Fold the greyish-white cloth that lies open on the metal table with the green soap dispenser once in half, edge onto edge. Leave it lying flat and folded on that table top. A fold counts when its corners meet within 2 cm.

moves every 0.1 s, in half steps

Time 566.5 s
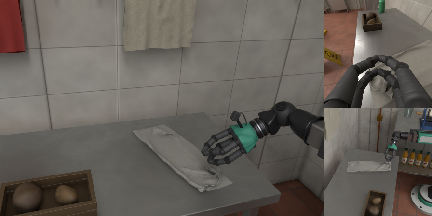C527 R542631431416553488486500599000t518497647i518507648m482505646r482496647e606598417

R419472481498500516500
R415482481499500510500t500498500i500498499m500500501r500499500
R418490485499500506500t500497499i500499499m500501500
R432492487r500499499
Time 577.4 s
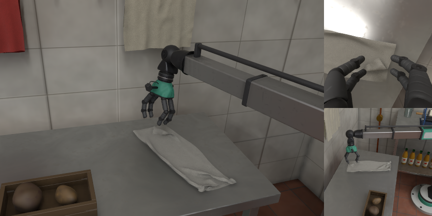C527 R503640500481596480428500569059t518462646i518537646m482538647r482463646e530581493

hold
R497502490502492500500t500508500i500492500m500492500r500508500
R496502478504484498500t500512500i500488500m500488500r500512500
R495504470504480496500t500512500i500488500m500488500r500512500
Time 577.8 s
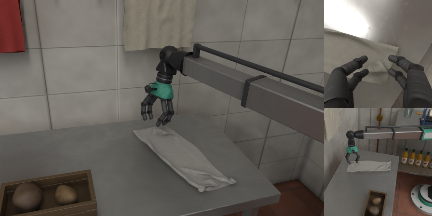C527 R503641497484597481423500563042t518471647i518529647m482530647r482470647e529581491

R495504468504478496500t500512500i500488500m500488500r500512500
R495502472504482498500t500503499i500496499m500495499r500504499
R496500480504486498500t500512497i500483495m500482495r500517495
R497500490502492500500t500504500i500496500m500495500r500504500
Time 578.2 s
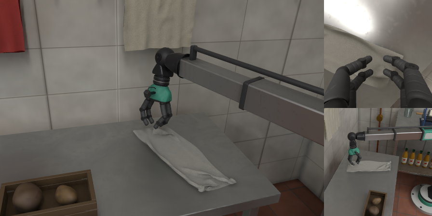C527 R502641492488598481415500553018t518483645i518516644m482516645r482484644e525581485

Rt500509498i500488497m500488496r500512497
Rt500498501i500503502m500504502r500497502
Ri500503502r500497502
R500502500t500496502
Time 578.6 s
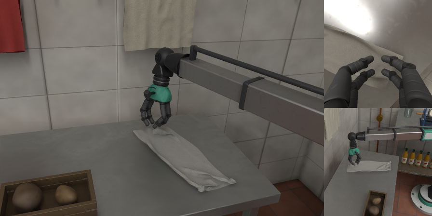C527 R502641492488597481415500553018t518483646i518516646m482517646r482483646e525581484

R500512500e500512500
R500526500e500526500
R500540500e500536500
R500544500e500542500
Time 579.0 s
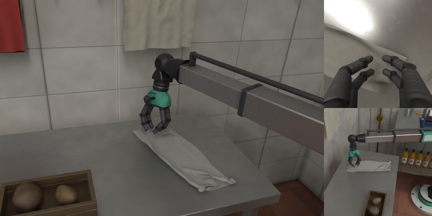C527 R502648492488597481415500553020t518482647i518517647m482518646r482482647e525586484

R500538500e500538500
R500520500e500520500
hold
hold
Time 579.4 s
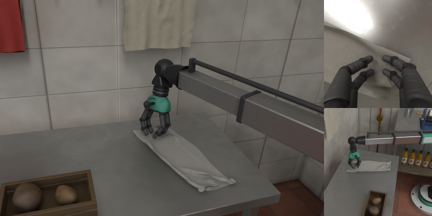C527 R502651492488597481415500553020t518482647i518517647m482518646r482482647e525592484

R505504506508500495500
R507508511517500488500
R512506519521500486500
R517504528519500488500
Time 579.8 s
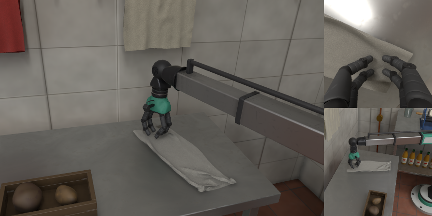C527 R504653496496600493415500553020t518482647i518517647m482518646r482482647e523591481

R522502534513500493500
R522502534508500495500
R522500536
R522500536502500498500
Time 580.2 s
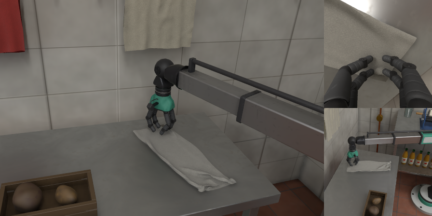C527 R509653504499600498415500553020t518482647i518517647m482518646r482482647e525591485

R519500528
R512500519502500500500
R507500509
R502500504
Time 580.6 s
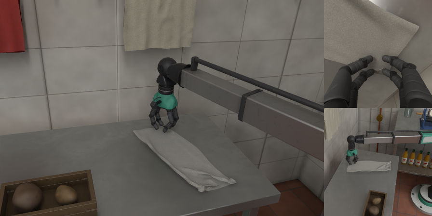C527 R511653507499600499415500553020t518482647i518517647m482518646r482482647e528591488

hold
hold
R509500511
R521500524
R528500533
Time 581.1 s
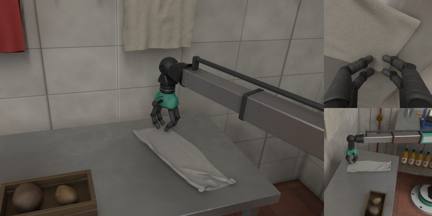C527 R514653510499600499415500553020t518482647i518517647m482518646r482482647e530591491

R530500537
R530500539
R530500537
R525500529
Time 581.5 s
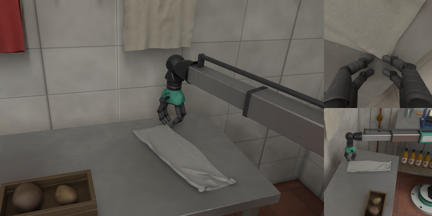C527 R520653518499600499415500553020t518482647i518517647m482518646r482482647e535591499

R518500522
hold
R502500504
hold
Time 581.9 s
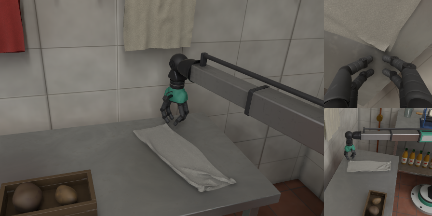C527 R523653521499600499415500553020t518482647i518517647m482518646r482482647e537591502

hold
R500496500
R500482500e500482500
R500468500e500468500
R500462500e500462500
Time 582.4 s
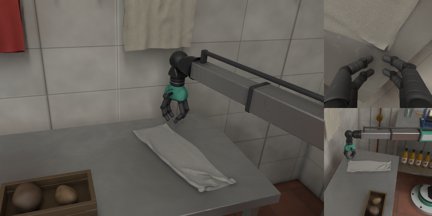C527 R523649521499600499415500553020t518482647i518517647m482518646r482482647e537588501

R500470500e500470500
hold
hold
R500502500
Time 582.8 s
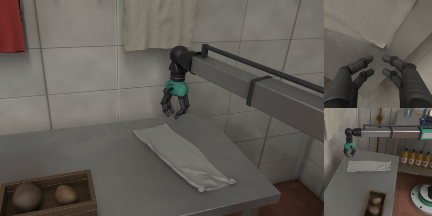C527 R523646521499600499415500553020t518482647i518517647m482518646r482482647e537584501

hold
hold
R485498490494510503500t500492500i500509500m500508500r500491500
R470498481491520507500t500490500i500510500m500510500r500490500
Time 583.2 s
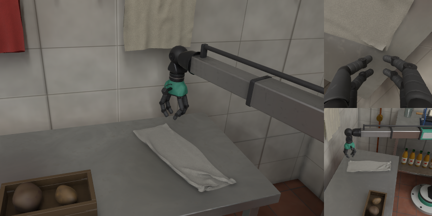C527 R520645520497600496418500557028t518478647i518521647m482521646r482478647e537584501

R459498474489526509500t500492500i500509500
R455498471487528511500
R450496469485530514500r500498500
R454494469487530513500
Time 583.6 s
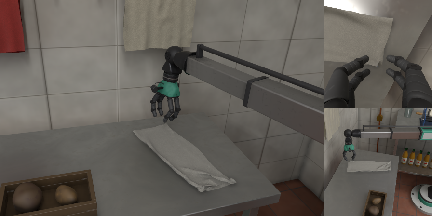C527 R510645513487598488433500574040t518472647i518528647m482528646r482472647e533584500

R463494474491524511500
R474494483493516509500
R485496492496510504500
R496498498498504502500
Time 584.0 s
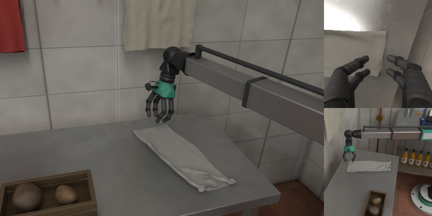C527 R505644509481597486441500581040t518472647i518528647m482528646r482472647e532584498

hold
hold
R484500486498500502500t500505500i500495500m500496500r500504500
R469498473497500506500t500511500i500489500m500489500r500511500
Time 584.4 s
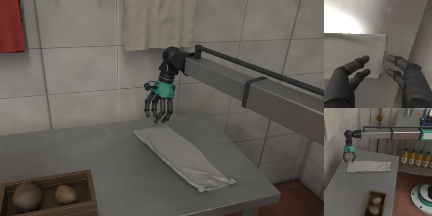C527 R502643507479597485441500581035t518475647i518526647m482526646r482474647e531584497

R456494465495502509500t500507498i500489497m500490498r500511497
R454492463493502509500t500502500i500497500m500498500r500502500
R458494466495500509500t500502500i500498500m500498500r500502500
R471494477497500506500t500512496i500485495m500485495r500515495
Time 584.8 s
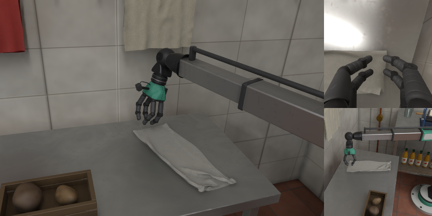C527 R494642501473595482442500581023t518480646i518519646m482520646r482480646e526584492

R487496487t500502500i500498500m500498500r500502500
R496500496t500504499i500493498m500493498r500507498
Rt500496503i500506503m500506503r500494503
Rm500504502
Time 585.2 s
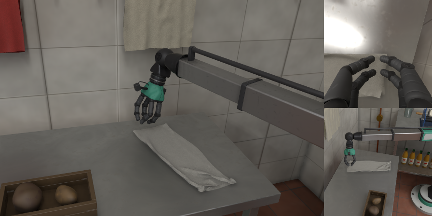C527 R492642499472594481442499581013t518485646i518513645m482514645r482486645e525584491

Rt500497501i500505502
R500510500e500512502
R500528500e500528502
R500540500e500540502
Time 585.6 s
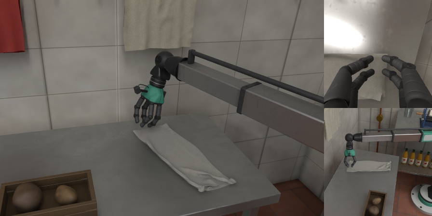C527 R492646499472594481442499581018t518483646i518517647m482517646r482483646e525587491

R500542500e500542502
R500534500e500536502
R500520500e500520502
hold
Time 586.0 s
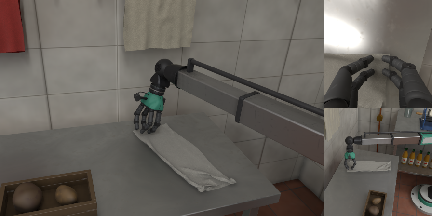C527 R492652499472594481442499581018t518483646i518517647m482517646r482483646e525594491

hold
hold
hold
R488500497
R477500494
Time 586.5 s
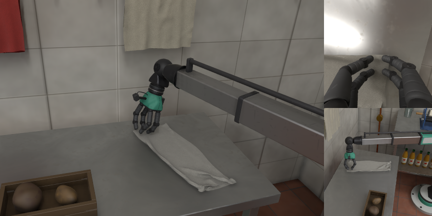C527 R491652498472594481442499581018t518483646i518517647m482517646r482483646e524594491

R469500493
R467500492
R473500491
R481500494
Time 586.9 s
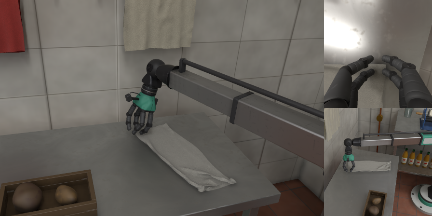C527 R484652497472594481442499581018t518483646i518517647m482517646r482483646e518594490

hold
hold
hold
R494500499
R488500497
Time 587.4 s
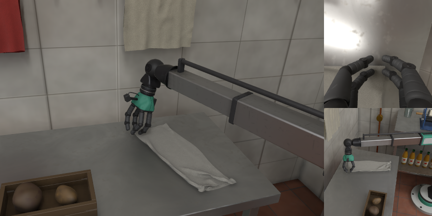C527 R483652496472594481442499581018t518483646i518517647m482517646r482483646e517594489

R483500496
R483500494
R487500495
R492500497
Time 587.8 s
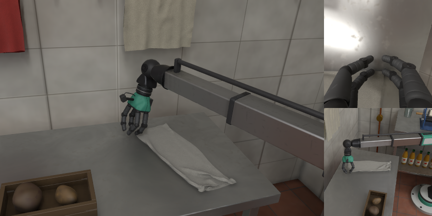C527 R480652495472594481442500581018t518483646i518517647m482517646r482483646e514594489

R494500499
hold
hold
hold
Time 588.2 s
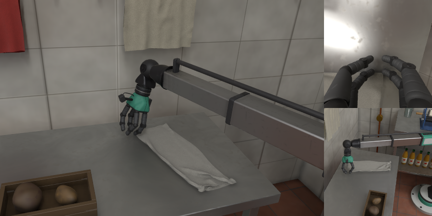C527 R479652495472594481442499581018t518483646i518517647m482517646r482483646e513594488

R512492503493498509500t500491500i500509500m500509500r500491500
R529484505488496517500t500483500i500517500m500517500r500483500
R555482506488488517500t500477500i500524500m500524500r500476500
R577484506490480515500t500480500i500522500m500521500r500478500
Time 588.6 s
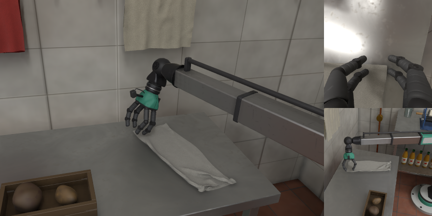C527 R488648496464589472437499577056t518463647i518535647m482535647r482465647e523594493

R589488508493476511500m500514500
R591494508497474506500
R591502508504476500500
R589508506508478497500
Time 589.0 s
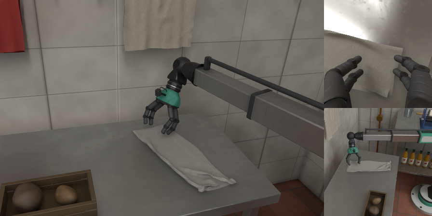C527 R508648498467588465424497564075t518455647i518545647m482545647r482455647e541594498

R573510504510484495500
R549512503511488493500
R524508501
R508502501
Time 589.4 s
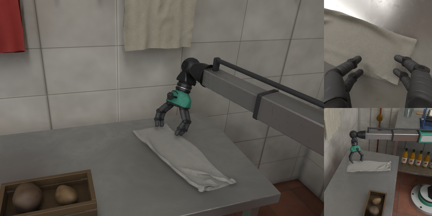C527 R518649498472591468419496558075t518455647i518545647m482545647r482455647e548594497

hold
hold
R498504500504500496500
R498508498507500493500
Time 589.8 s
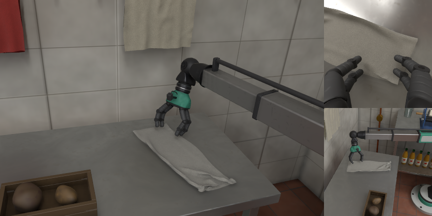C527 R517650498474592469419497558075t518455647i518545647m482545647r482455647e548594497

R498508498507500493500
R500506500505500493500
hold
hold
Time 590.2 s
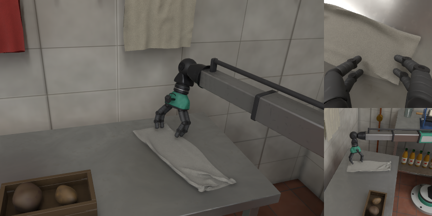C527 R517651498477593472419498558075t518455647i518545647m482545647r482455647e545594495

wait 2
R500502498
R500504498
R498506500
R498506500
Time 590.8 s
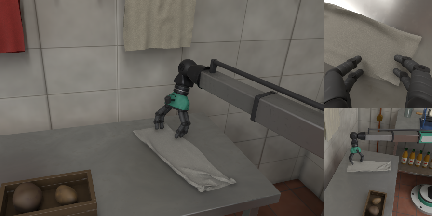C527 R517652498477593472419498558075t518455647i518545647m482545647r482455647e545595495

R500508500
R502508500
R500500500
hold
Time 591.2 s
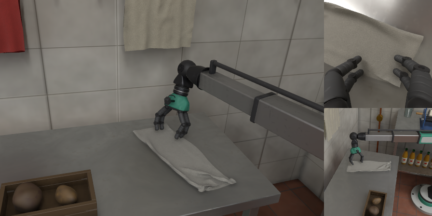C527 R517653498478594472419498558075t518455647i518545647m482545647r482455646e545595495

hold
hold
hold
Rr500499501
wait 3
Rr500498500
hold
hold
R498502502t500498500i500502500m500502500r500496500
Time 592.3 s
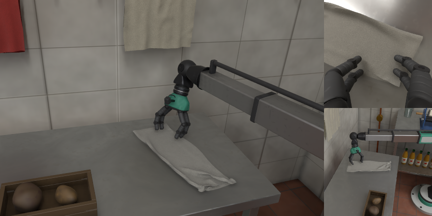C527 R517653498478593472419498558075t518455647i518545647m482545647r482455647e545595495

R496502502t500496500i500504500m500504500r500493500
R496500502
R496500502t500497500i500504500m500504500r500492501
R496500502t500498500r500492501
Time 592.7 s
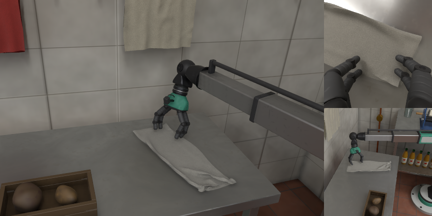C527 R517653499478594472419498558083t518451647i518549647m482549647r482451646e544595495

R496500502t500498500r500493500
Rr500494500
hold
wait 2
R500502500500500498500
